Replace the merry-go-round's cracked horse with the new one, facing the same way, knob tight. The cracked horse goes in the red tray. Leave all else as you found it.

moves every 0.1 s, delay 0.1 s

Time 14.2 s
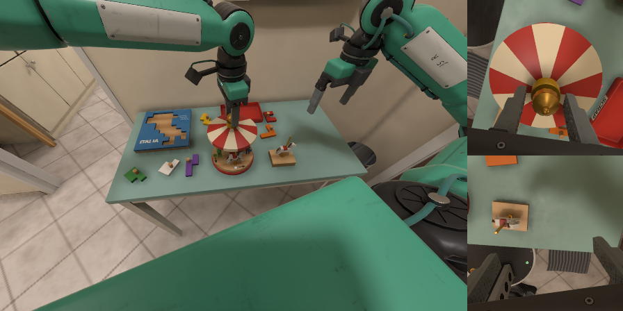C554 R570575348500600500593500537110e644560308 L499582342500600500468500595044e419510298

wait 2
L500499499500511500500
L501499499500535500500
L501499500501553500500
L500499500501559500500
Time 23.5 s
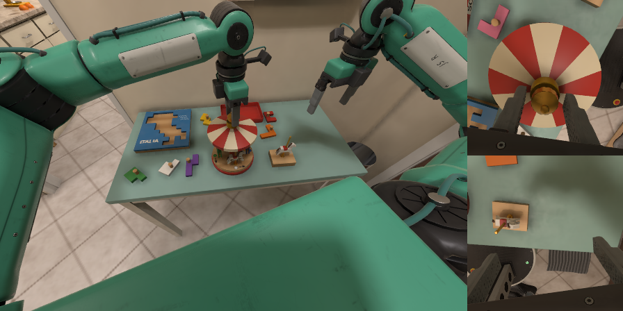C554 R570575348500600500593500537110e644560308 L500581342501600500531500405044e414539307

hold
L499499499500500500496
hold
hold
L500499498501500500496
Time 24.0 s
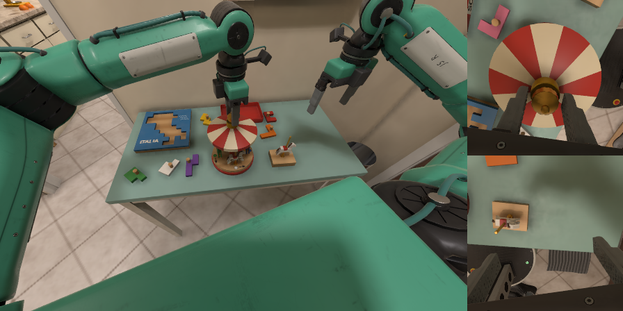C554 R570575348500600500593500537110e644560308 L500581342501600500531500405040e414539307

hold
L499499499500499500496
hold
L499499499500500500496
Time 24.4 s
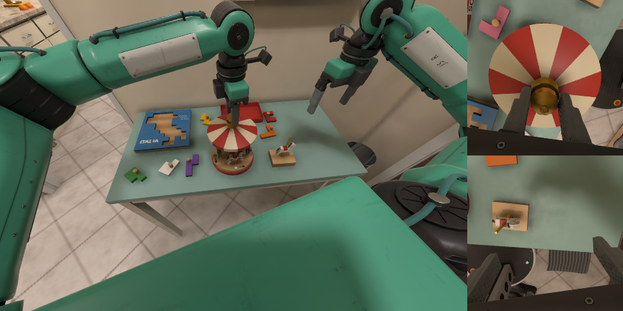C554 R570575348500600500593500537110e644560308 L500581342501600501532500405032e414539307

L500499498
L500499498500500500496
hold
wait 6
L499499499500488500500
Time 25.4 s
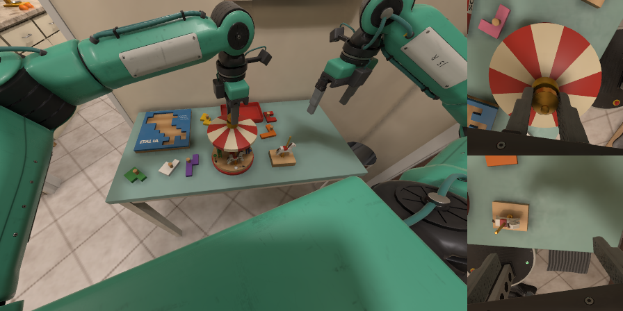C554 R570575348500600500593500537110e644560308 L500581342500600501532501405028e414539307

L499499499500466500500
L499499499500450500500
L500499499500445500500
L500499498500445500500
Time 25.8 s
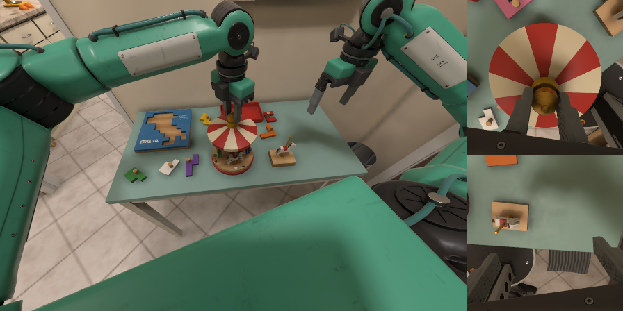C554 R570575348500600500593500537110e644560308 L500581342500600501582501443028e414537307

L500499498500445500500
L500499498500457499500
L500499498500478499500
hold
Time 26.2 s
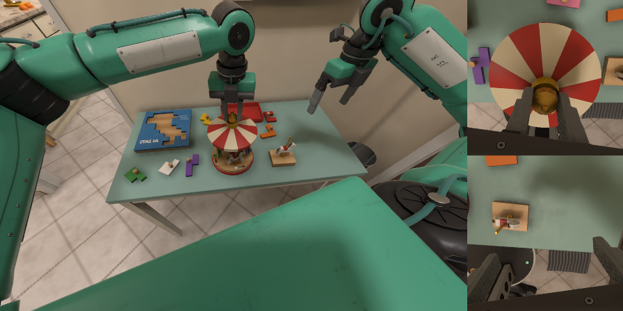C554 R570575348500600500593500537110e644560308 L500581342500600501600500499028e414535306

hold
L499498498500500500500
L499497498
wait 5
L499498499500500500516
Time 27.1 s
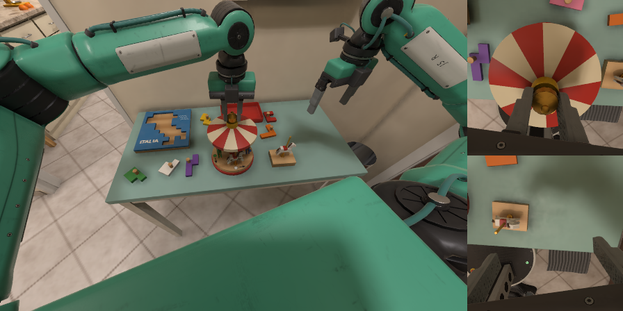C554 R570575348500600500593500537110e644560308 L500581342500600501600500500028e414535306

hold
hold
L500499498
hold
hold
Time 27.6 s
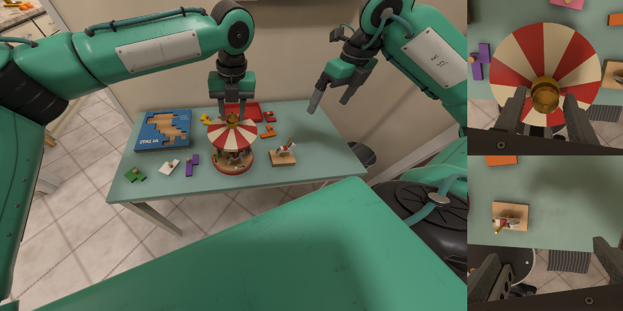C554 R570575348500600500593500537110e644560308 L500581342500600501600500500044e414535306

hold
L499499499500500500497
hold
L500499499500500500497
hold
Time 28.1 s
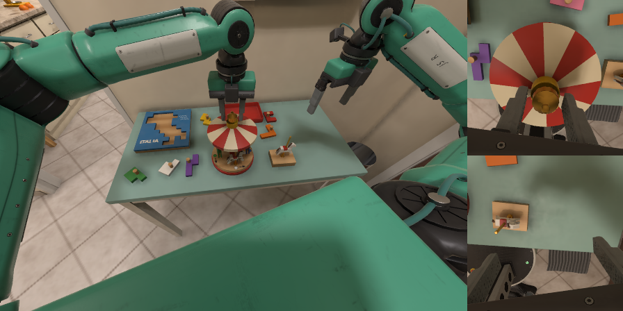C554 R570575348500600500593500537110e644560308 L500581342500600500600500500038e414535306

L499499498500500500497
hold
L499499499501500500497
hold
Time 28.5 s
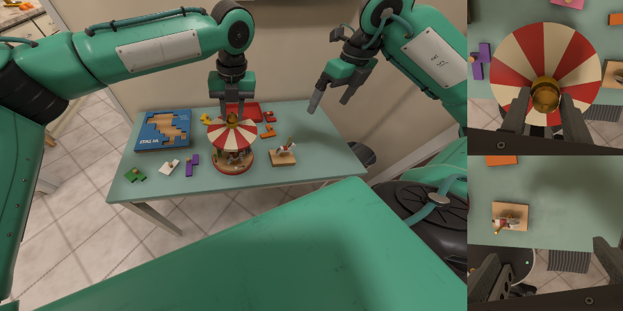C554 R570575348500600500593500537110e644560308 L500581342500600501600500500032e414535306

L500499499500500500497
hold
L499499498500500500497
hold
hold
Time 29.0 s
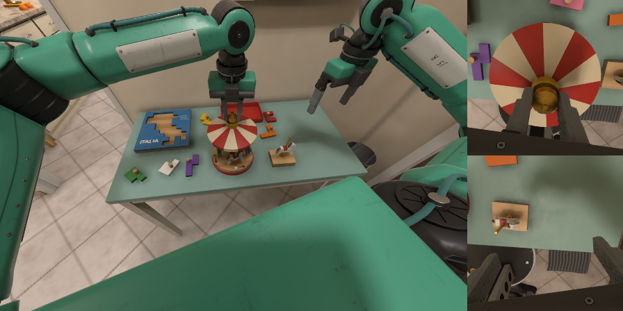C554 R570575348500600500593500537110e644560308 L500581342499600501600501500028e414535306

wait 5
L500499499500496500500
L500499499500488500500
L499499498500482500500
L499499498500480500500
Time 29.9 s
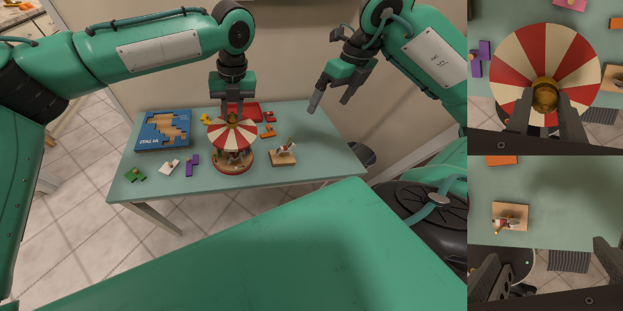C554 R570575348500600500593500537110e644560308 L500581342499600501599501511028e415535306

L499499498500479500500
L500499499500479499500
L500499499500479499500
L500499499501479500500
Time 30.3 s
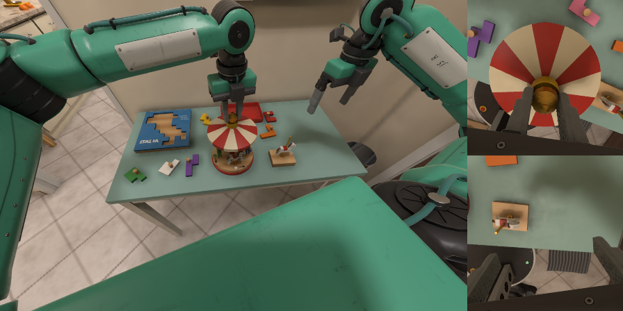C554 R570575348500600500593500537110e644560308 L500581342500600500591500541028e414534306

L499499499501479500500
L499499499500480500500
L499499499500480500500
L500499499500479500500
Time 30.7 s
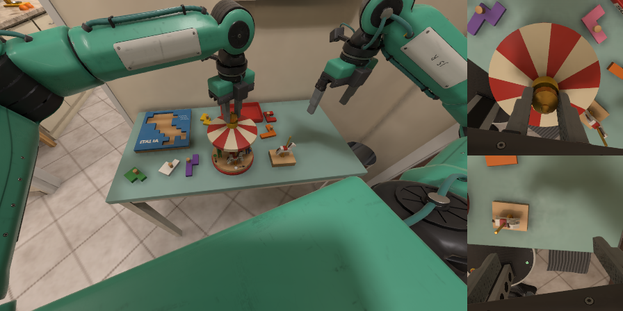C554 R570575348500600500593500537110e644560308 L500581342499600500574500567028e414532305

L500499499500479499500
L500499499500481499500
L499499499501488500500
L499499499501495500500
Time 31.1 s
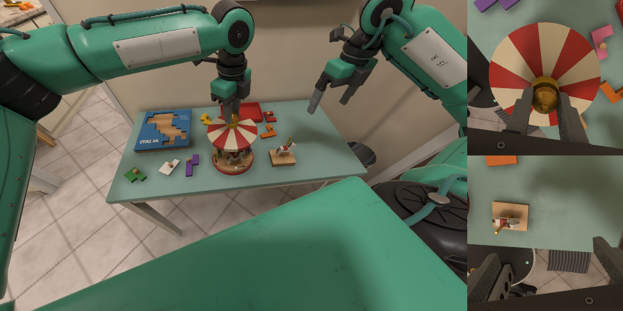C554 R570575348500600500593500537110e644560308 L500581342500600500552500585028e415531305

hold
hold
L500499499500498500500
L500499499500481500500
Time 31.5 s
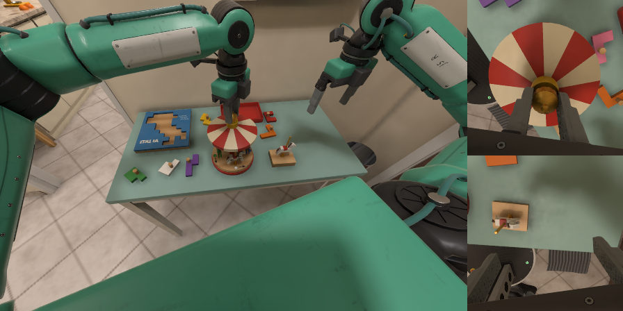C554 R570575348500600500593500537110e644560308 L500581342500600500550500587028e414531305

L500499498500461500500
L499499498500453500500
L499499498501465500500
L499499499501481500500
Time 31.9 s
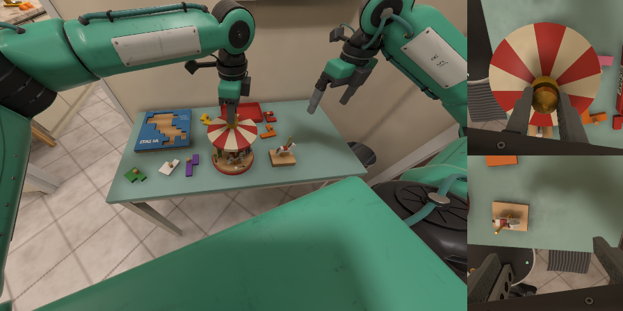C554 R570575348500600500593500537110e644560308 L500581342499600500499500600028e414529304

L500499499500491499500
L500499499500493499500
L499499499500493500500
L500499498500493500500
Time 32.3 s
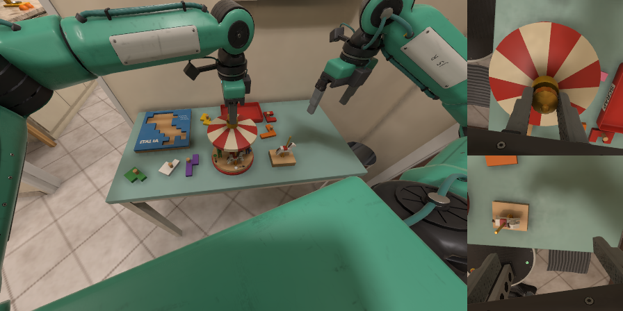C554 R570575348500600500593500537110e644560308 L500581342500600500484500599028e415528304

L500499498500493500500
L500499498500493500500
L499499498500493500500
L499499498500493500500
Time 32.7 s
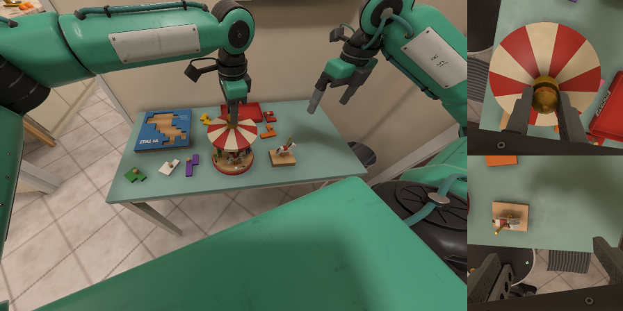C554 R570575348500600500593500537110e644560308 L500581342500600500474500596028e416520301

L499499499501493500500
hold
L499499499500499500500
hold
